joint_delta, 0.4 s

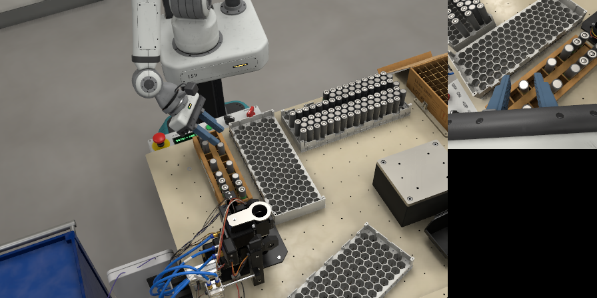R joints 22 24 122 64 51 -135, 540 -28 105, 33 63 -71, 88 -47 0, 34. Torso joints 430. Camera 1484 -107 1144, -65 6 -76, 21 97 -9

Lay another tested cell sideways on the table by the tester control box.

R499511502510492486500
